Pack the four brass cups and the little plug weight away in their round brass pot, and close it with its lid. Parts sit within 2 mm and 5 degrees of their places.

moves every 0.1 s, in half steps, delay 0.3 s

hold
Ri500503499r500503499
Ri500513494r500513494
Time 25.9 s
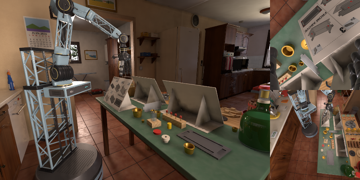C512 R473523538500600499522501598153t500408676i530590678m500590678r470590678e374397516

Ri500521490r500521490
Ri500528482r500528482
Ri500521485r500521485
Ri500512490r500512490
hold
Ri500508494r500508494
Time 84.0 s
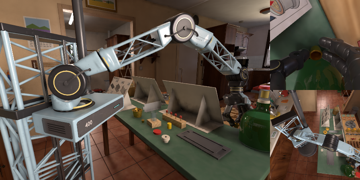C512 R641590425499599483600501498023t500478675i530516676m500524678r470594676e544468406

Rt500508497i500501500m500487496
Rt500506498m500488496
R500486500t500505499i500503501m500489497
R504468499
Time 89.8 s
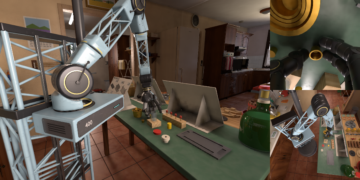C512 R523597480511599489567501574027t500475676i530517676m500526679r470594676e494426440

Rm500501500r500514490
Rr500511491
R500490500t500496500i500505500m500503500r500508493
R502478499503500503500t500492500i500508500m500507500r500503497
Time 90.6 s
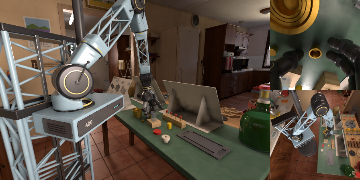C512 R523595481511599490567501574049t500463676i530535678m500535678r470620661e494424438

R505490502507500508500e520500466
Re512500485
hold
hold
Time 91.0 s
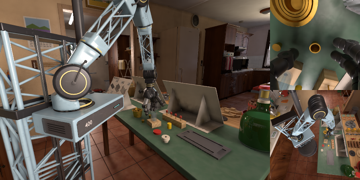C512 R524590481501600498567501574068t500453676i530545678m500544678r470624657e499422426

R499500498
Rt500496501i500507502m500504501
Rt500483504i500530502m500517503
Rt500470504i500558492m500527503
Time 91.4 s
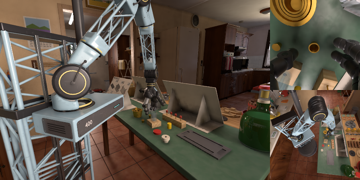C512 R524589481499600500567501574069t500453676i530546678m500545678r470625657e500422424

Rt500462500i500558487m500538500
Rt500469497i500545482m500528498
Ri500527484m500520496
Rt500490497i500516488
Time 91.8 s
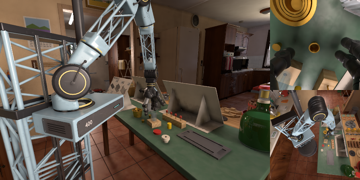C512 R524589481499600500567501574097t500440679i530572680m500559681r470625656e500422424

Ri500510492
Rt500498499i500505496m500500499
R500502500t500502499m500495500
R500504500t500507499m500492500
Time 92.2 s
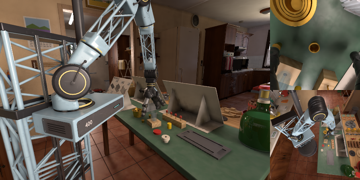C512 R524589481499600500567501574153t500410677i530620661m500589678r470625656e500422424

R500506500t500509499m500490500
R500506500t500510500m500490500
R500506500t500510500m500489500
R499506498t500509500m500489500
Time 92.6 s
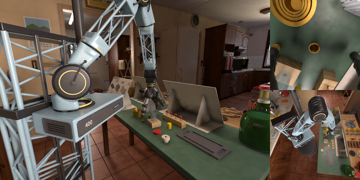C512 R524590481499600500567501574151t500412676i530625656m500585678r470625656e501422424

R497508499t500507500m500489500
R498508501t500506500m500489500
R500508500t500506500m500489500
R500506500t500507500m500488500
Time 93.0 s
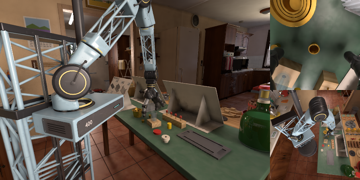C512 R524591481499600500567501574126t500423676i530625657m500572678r470625656e501423425

R500506500t500508499m500488500
R499508498t500509499m500488500
R499508498t500509500m500488496
R499508498t500509500m500488490
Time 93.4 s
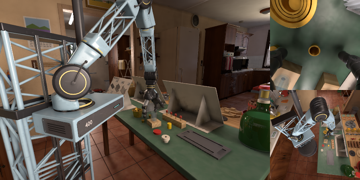C512 R524593481499600500567501574106t500430676i530625657m500559678r470625656e502424427

R497506499t500509500m500488485
R498506501t500510500m500490486
R500506500t500510500m500490491
R500506500t500510496m500491496
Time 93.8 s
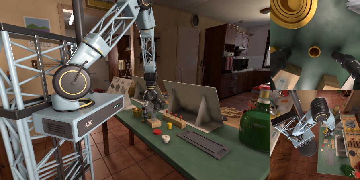C512 R524595481499600500567501574081t500439676i530625657m500543674r470625656e502425428

R500508500t500511491m500497499
R500510500t500511486m500496500
R500512500t500511485m500498500
R500512500t500510489
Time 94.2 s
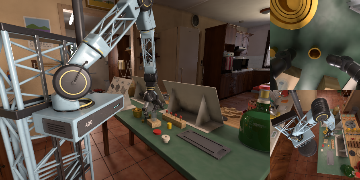C512 R524596481499600500567501574058t500450676i530625657m500531661r470625656e503425429

R499510498t500508494
R499508498t500502501m500498499r500499501
Rt500497505i500497503m500495498r500497503
R500502500t500495502i500500501m500500499r500499500
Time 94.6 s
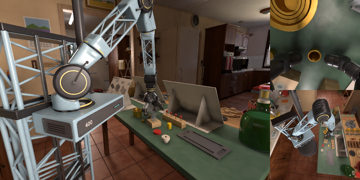C512 R524598481499600500567501574040t500465659i530625657m500527660r470625656e504427430

Rt500500499m500501501
Rt500502497i500501499m500498501
Rm500496501r500503497
Rt500502499m500495500
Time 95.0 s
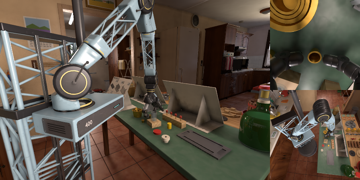C512 R524600481499600500567501574036t500465661i530624658m500524659r470624658e504428431

Rt500504500m500495500
Rt500507500m500495500
Rm500495500
R499500498t500506500m500495500
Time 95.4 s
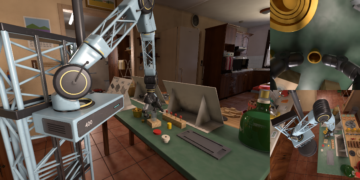C512 R524600481499600500567501574033t500467658i530623659m500523660r470620661e504428431

Rt500500499m500499499
Rt500502498i500500499m500495497r500503497
Ri500499501r500501499
R498500501t500504499i500498502m500494498r500499500
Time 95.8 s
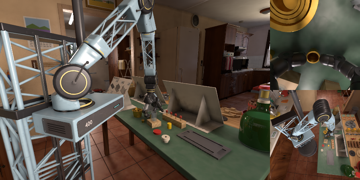C512 R524600481499600500567501574023t500472659i530623659m500518661r470620661e504428431

Ri500499501
Rr500501499
hold
Ri500499501
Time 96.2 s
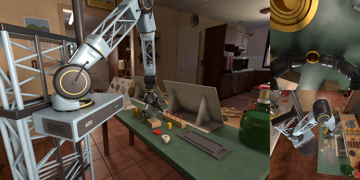C512 R524599481499600500567501574021t500473657i530620661m500517659r470616664e504428431

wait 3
R500498500
R498490501
R498476501t500504499m500494498
R500462500t500505498i500499501m500493497r500503498
R502458499
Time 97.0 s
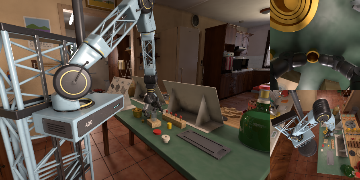C512 R524599481499600500567501574020t500473658i530619662m500516660r470615666e504427431

R501464497t500506497i500497502m500491496r500501499
R501478497
R502490499t500507497i500497502m500490495r500498502
Rt500508497i500495504m500489495r500495503
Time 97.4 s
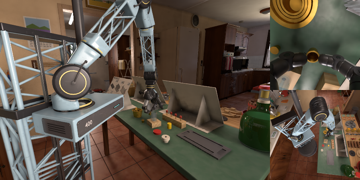C512 R523592481500600500567500574020t500473658i530618663m500516660r470617664e501423427

R500500500i500493505m500488494
hold
Rt500509496i500498502m500486493
R500494500t500510495i500497502r500504497
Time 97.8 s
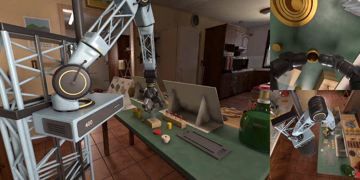C512 R524590481499600500567501574020t500474658i530614666m500516660r470612667e500422425

R498480501500502500500m500485492r500504497
R494464500500508500500i500499501r500504498
R480454505500522500500
R463458511500536500500
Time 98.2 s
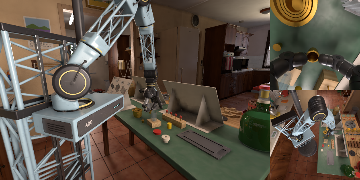C512 R524589481499600500567501574019t500474659i530608670m500516661r470605672e500422424

R449478518500550500500
R440496523500558500500i500501499r500498501
R435492525498558501500
R435480525500558500500
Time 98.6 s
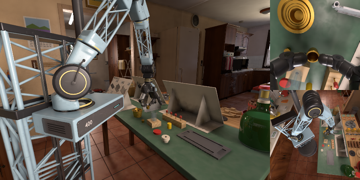C512 R518580482500600500581500559019t500473659i530607671m500516661r470608670e492416422

R440478523500554500500r500497502
R453490518501546502500
R474512511501528502500
R490526501500512500500
